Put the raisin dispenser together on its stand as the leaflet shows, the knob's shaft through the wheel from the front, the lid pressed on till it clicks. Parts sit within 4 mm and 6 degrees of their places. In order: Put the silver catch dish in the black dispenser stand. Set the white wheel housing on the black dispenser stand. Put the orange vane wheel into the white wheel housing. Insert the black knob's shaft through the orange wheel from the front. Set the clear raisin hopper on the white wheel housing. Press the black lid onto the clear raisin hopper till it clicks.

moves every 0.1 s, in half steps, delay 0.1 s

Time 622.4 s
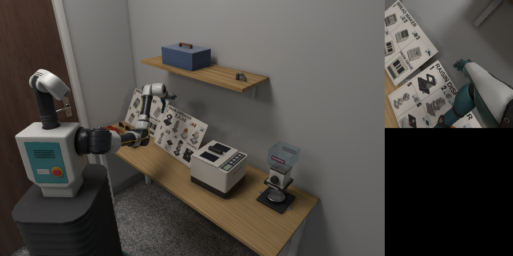C528 R452675661505598520524479595096t515468610i521625611m504626612r488626608l470622587e424681568

B505513510
hold
hold
hold
hold
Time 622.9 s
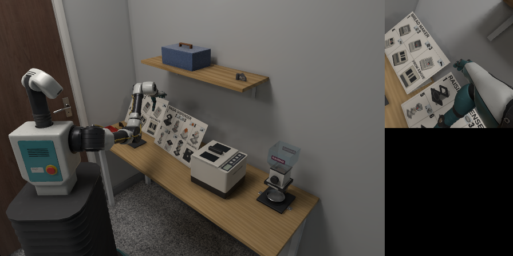C528 R440675666504598520521479596096t515468610i521625611m504626612r488626608l470622587e414681573

hold
hold
hold
hold
hold
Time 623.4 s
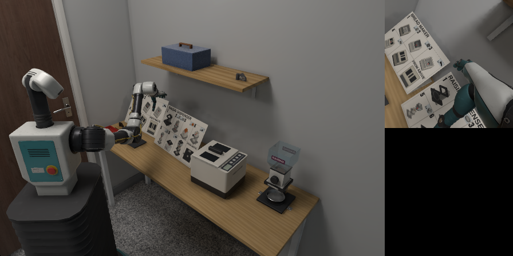C528 R439675667504598520520479596096t515468610i521625611m504626612r488626608l470622587e414681573

Rt500500501i500499501
Rt500504504i501495505m501497503r500491504l500498502
Rt502510508i502490508m501491507r499456507l501482513
Rt501515510i502484511m502485511r501423484l505441514
Rt500515509i502488508m502484510r502430459l508423486
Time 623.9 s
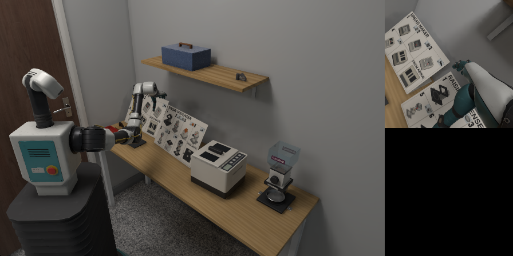C528 R440675666504598520521479596096t516474616i522619617m505620617r487597616l471610597e414681573

Rt501510505i501490505r504461454l507441458
Rt499505502l504475461
Rl501497483
Rl501500498
R489506500t500504501i500498500m500498500r500500498l501501496
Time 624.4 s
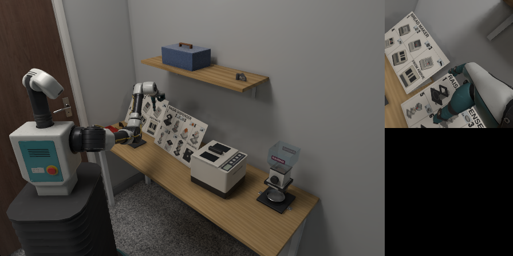C528 R440675666504598520521479596096t515487623i524604625m507607625r490540568l478538563e414681573

R475526502t500512503i500494502m500494501r500500497
R454552505t500504501i500497500m500495500r500500499
R437572506t500502500i500502499m500499500
R429584508t500509501i500501500m500497500r500501499l500500499
R425590509t500504500i500503499m500495500r500501500l500499500
